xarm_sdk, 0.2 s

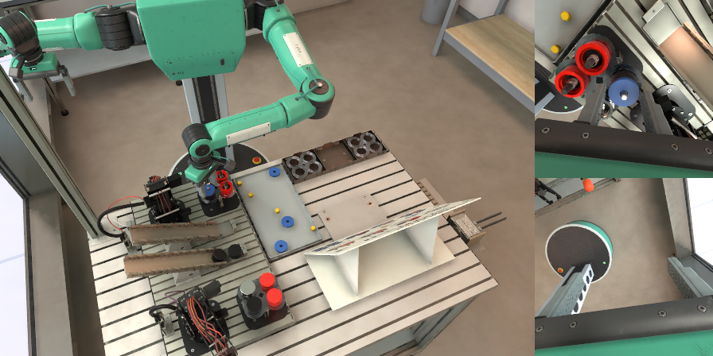R 295 -449 1169, -1 -1 -100, 0 -100 1, 110. L 561 -50 942, 0 0 -100, 72 -69 0, 46. Base. Camera 1331 -14 1926, -61 12 -78, 21 98 -1
right.set_servo_cartesian([294.6, -449.2, 1168.5, 179.6, 0.6, 0.0])
right.set_gripper_position(850)
left.set_servo_cartesian([560.7, -49.6, 941.8, -179.9, 0.0, 46.0])
left.set_gripper_position(355)
base.move(0.0, 0.0, 0.0)

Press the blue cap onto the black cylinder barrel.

left.set_servo_cartesian([561.0, -49.7, 944.9, -179.9, 0.0, 46.0])
